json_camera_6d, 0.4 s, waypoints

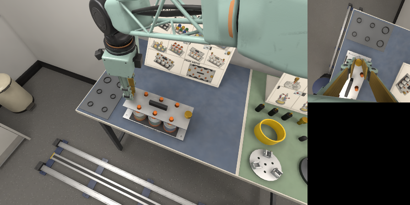R -99 -44 684, -1 52 85, 18 -84 52, 28. Base. Camera 680, 0 -52 -86
{"arm": {"position": [-0.099, -0.044, 0.684], "rotation": [-0.983, -0.158, 0.090, 0.182, -0.838, 0.515], "gripper": 0.028}, "base": [0.000, 0.000, 0.000]}

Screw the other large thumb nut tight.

{"arm": {"position": [-0.099, -0.044, 0.684], "rotation": [-0.856, -0.445, 0.263, 0.517, -0.729, 0.449], "gripper": 0.000}, "base": [0.000, 0.000, 0.000]}
